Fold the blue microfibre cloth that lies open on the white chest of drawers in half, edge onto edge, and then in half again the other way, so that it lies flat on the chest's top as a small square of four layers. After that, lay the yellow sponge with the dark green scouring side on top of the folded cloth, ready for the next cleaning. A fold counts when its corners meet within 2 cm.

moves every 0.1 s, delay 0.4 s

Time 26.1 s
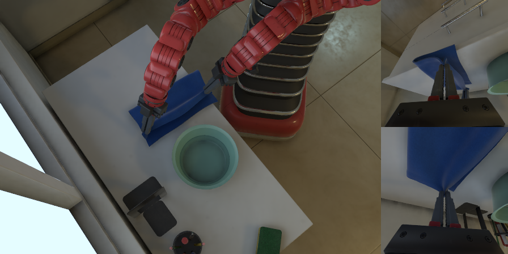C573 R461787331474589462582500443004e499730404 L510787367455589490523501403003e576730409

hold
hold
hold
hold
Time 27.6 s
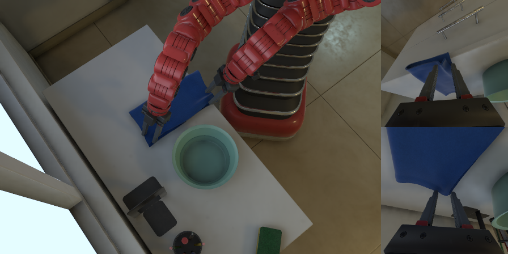C573 R463791328474590465581500441032e501731398 L513791363457590489526500403032e577732407

R471457540499492500500 L503484506478512500500
R466462547500491500500 L503487504477512500500
R464464550500491500500 L503489505477512500500
R464464550499491500500 L503490506477512501500e520514526
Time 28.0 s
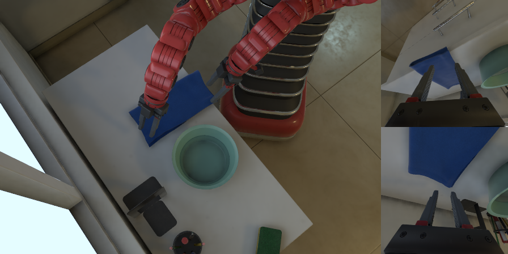C573 R461779331474589463582500443032e498727401 L514783365455587481518488402056e578731413

R464463550499491500500 L503490506477512501500
R464463550499491500500 L503490507478513501500
R465464550499491501500 L503489507477513501500
R465464549499491501500 L503490508477513501500
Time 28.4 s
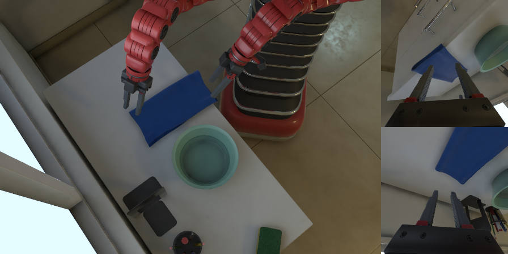C573 R450767346478589461587500451032e490720413 L515779367451581467505465407056e583734421

R467465547499492501500 L503490509477513501500
R472471541499493500500 L502489509477513502500
R478476532499494501500 L502488508477512502500
R487485520 L503488509478512502500
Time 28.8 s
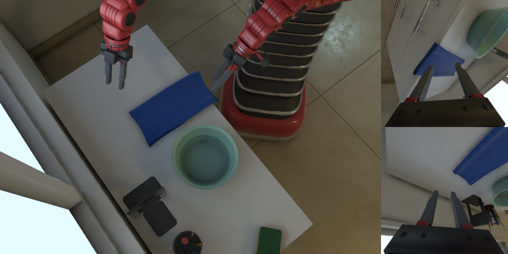C573 R438756361481588457592500460032e482713425 L516776368445571456493443418056e590739428

L503488509478512502500
L503488509478513502500
L502489510477513502500
L503490510478513501500
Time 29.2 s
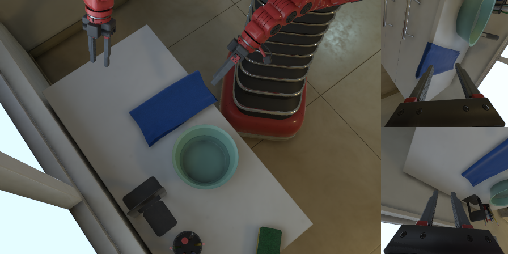C573 R429747374485588455595500468032e476706433 L516773371437558448484425436056e600745431

L503489510478512501500
L502490509482510501500
L502492508486508501500
L502495505491505501500
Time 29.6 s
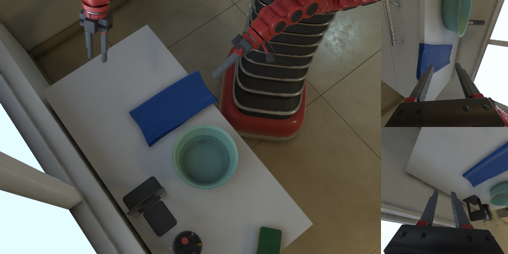C573 R428746376485588455595500469032e475705434 L517770374429544445478412458056e609750432

L502497503495503501500
L501498502
hold
hold
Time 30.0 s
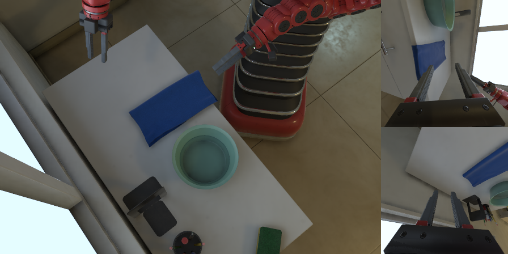C573 R428746376485588455595500469032e475705434 L517767376423533446475406479056e616753430

R501500501 L501501501
R502505501e500504499 L501506501e499506502
R502513501e500512499 L501514501e499515502
R502522501e500522499 L501523500e499523502
R501530501500500500500e500529499 L501530500e499528501
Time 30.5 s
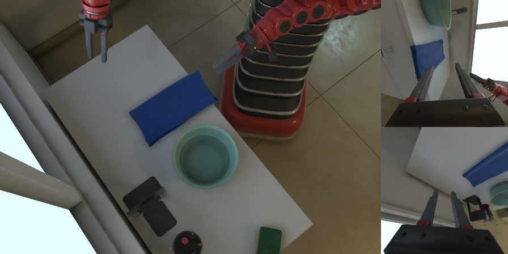C573 R428746376485588455595501469032e475705434 L517767377421531446475405482056e618754430

R501533501e501532499 L501533500e500529502
R501531501e500531499 L501531501e500529501
R501527501e500529499 L501528501e500528500
R501526501e499528499 L501527502e500528500
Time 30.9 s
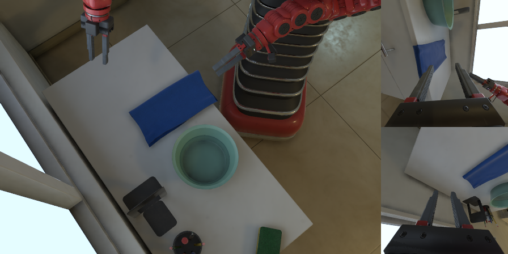C573 R428750376485588455595500469032e476708434 L517771377421531446475405482056e618757430

R501526501e500528499 L501527501e500528500
R501527500e500529499 L501527501e500528500
R502525500e499528499 L501525501e500528499
R501523501e499526499 L501523501e500527499
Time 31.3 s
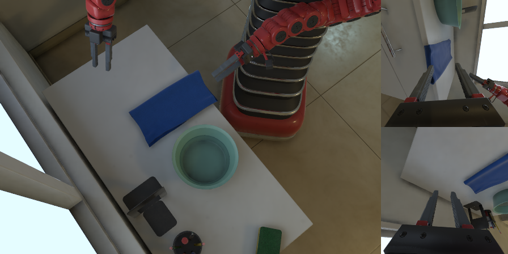C573 R428761376485588455595500469032e476718434 L517781376421531446475405482056e618767431

R501518501e498522500 L501519501e500525498
Le499517499
hold
hold
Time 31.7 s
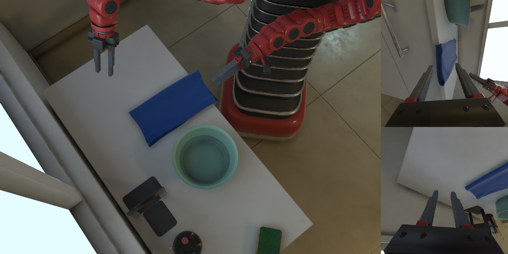C573 R428770376485588455595500469032e476727433 L517791376421531446475405482056e618776431

hold
hold
L495500496500500500482
L488500491500500499500
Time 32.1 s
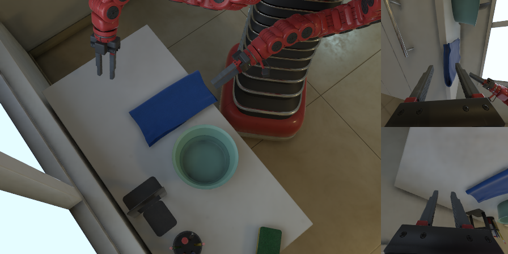C573 R428774376485588455595500469032e476733434 L517795377421531447475405482056e618782430

L481500487
L478499485499500498500
L481493488
L487486491
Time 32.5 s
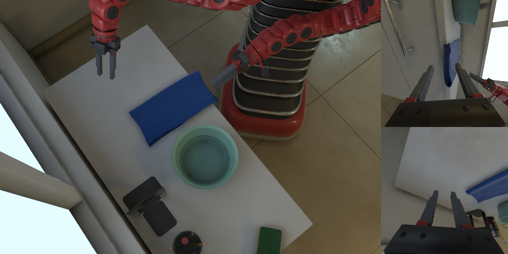C573 R428774376485588455595500469032e475733434 L517796376421531446475405482050e617782430

L494480496500500499500
L497479499500500500486
L498486499
L498494499500500500472
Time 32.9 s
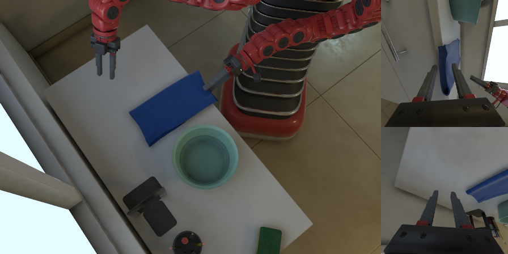C573 R428775376485588455595500469032e476733433 L510795371422531446474405483038e610782425

L498500499
L498502499
hold
hold
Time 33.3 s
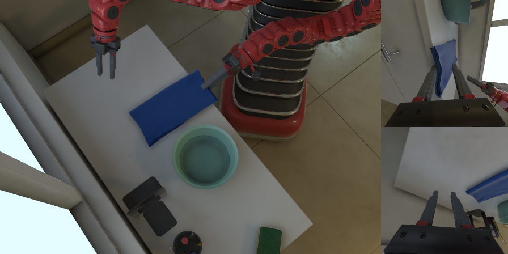C573 R428774376485588455595500469032e476733434 L508790370422532446473405483031e608781422

hold
L501500501500500500495
L501500501500500500495
hold
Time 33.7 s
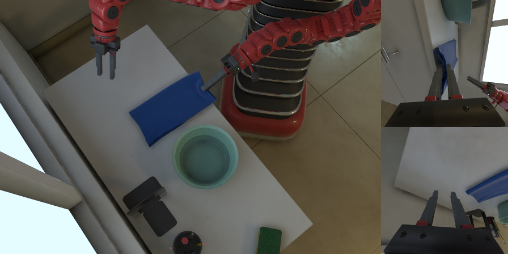C573 R428774376485588455595500469032e476733434 L507790370422532446473405483010e607781422

hold
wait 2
L500499500500500500490
hold
hold
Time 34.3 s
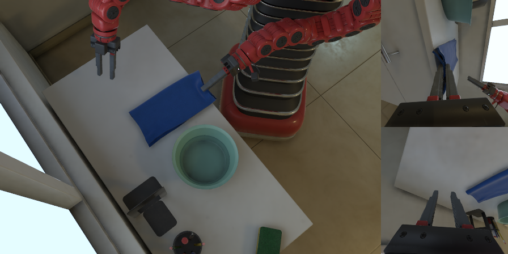C573 R428775376485588455595500469032e476733434 L507791370422532446473405482005e607781422

hold
hold
hold
hold
hold
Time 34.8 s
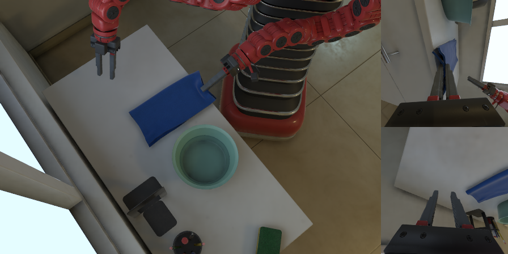C573 R428775376485588455595500469032e476733434 L507791370422532446473405482004e607781422

L504489502502500497500
L506479503505500494500
L507465505507499490500
L505455505510499486500
L500450503512499483500
R501499501 L494448499513500481500e434447479
L486452492513500480500e425440475
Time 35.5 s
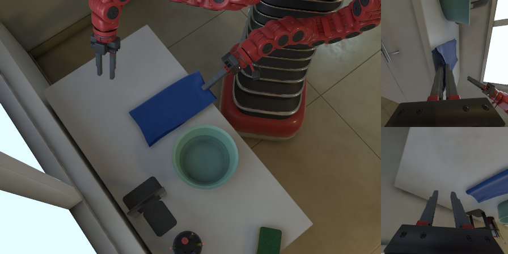C573 R428775376485588455595500469032e476733434 L508787370423536447470407480004e606780421

L478460486513500480500
L471476480512500483500
L465491475510500486500
L462504472508501489500
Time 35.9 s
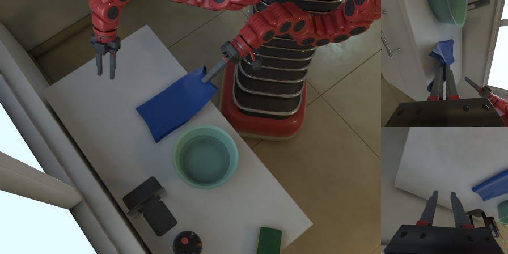C573 R428775376485588455595500469032e476733434 L508772370431555452455416469004e594769415

L461510471506501492500
L465511475505501494500
L472510480504500495500
L483505487
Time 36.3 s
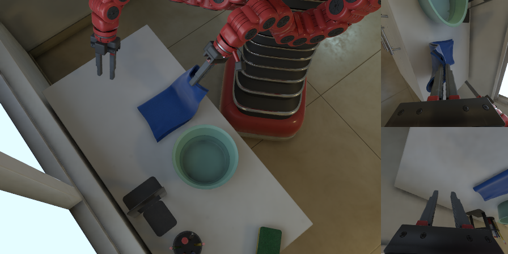C573 R428775376485588455595500468032e476733434 L497766363444572460440431459004e571751406

L492502494502500499500
hold
hold
L501500501
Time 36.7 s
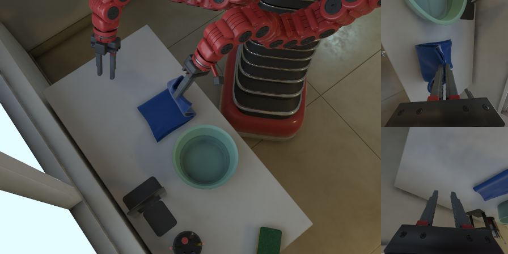C573 R428775376485588455595500468032e476733434 L485770355450579464434439456004e559742397

hold
hold
hold
hold
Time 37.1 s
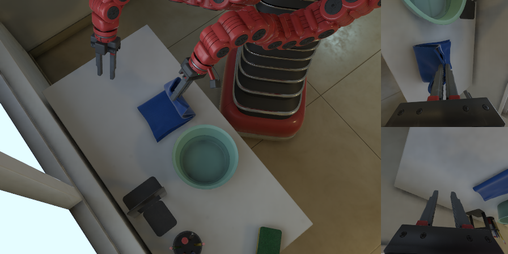C573 R428775376485588455595500469032e476733434 L484770354450579465434439455004e557740395

hold
L494502496
L486506490
L476512483
L471518478
L470521477
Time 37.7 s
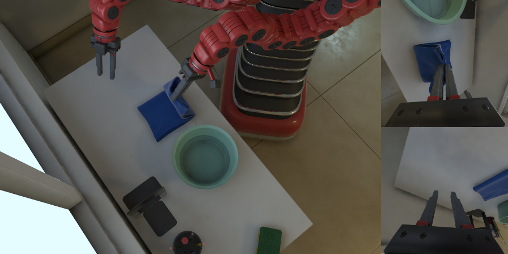C573 R428775376485588455595500469032e476733434 L484770354450579465434439455004e557740395

L471521479
L477521483
L483520487
L488521491500501501500
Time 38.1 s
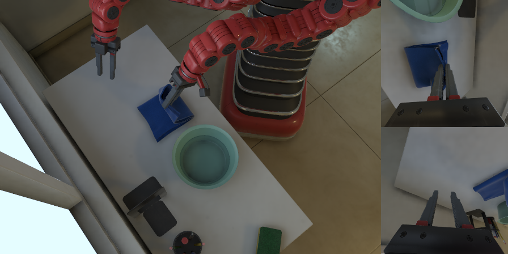C573 R428775376485588455595500468032e476733434 L476775348451580465434440455004e553737391

L491519493
L494513495
hold
L500501499
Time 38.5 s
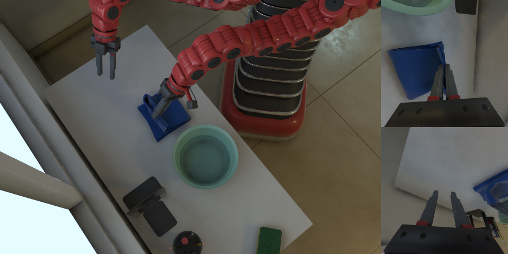C573 R428775376485588455595500468032e476733434 L468783343451580465434440455004e548733386

hold
hold
hold
L500497500500500500510
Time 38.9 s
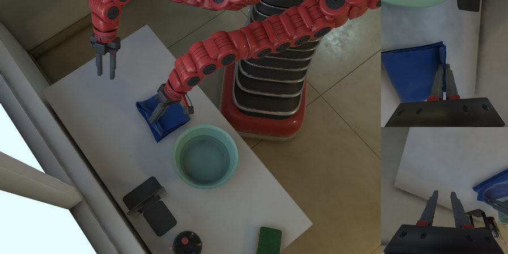C573 R428775376485588455595500469032e476733434 L466787341450580466434440455004e546731383

L499496499500500500520
L497495498
L496494497500500501526
L493490495499500502500
L491485493497500504530
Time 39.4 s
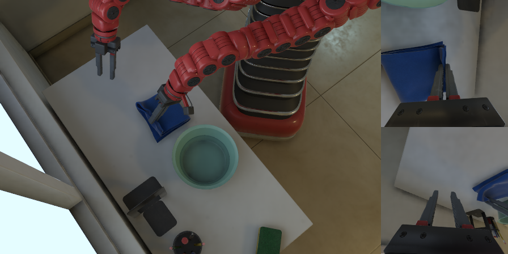C573 R428775376485588455595500469032e476733434 L466787341450580466434440455004e546731383

L493473494496500506500
L499463497496500506500
L508461501497499505500
L513465504
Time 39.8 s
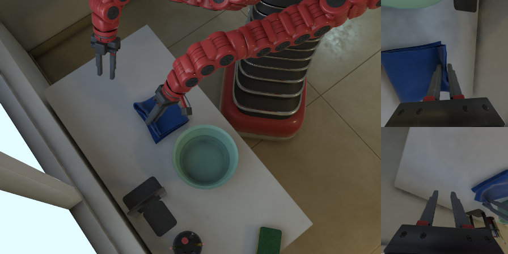C573 R428775376485588455595500469032e476733434 L464785339449579465435439456021e545728382

L511476504
L508488503
hold
hold
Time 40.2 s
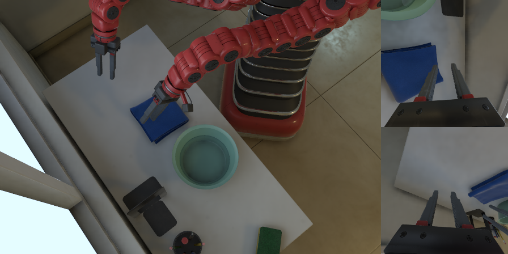C573 R428775376485588455595500469032e476733434 L463775338445574462439433458034e547729383

hold
hold
L507492496501497502540
L513485490502493504540
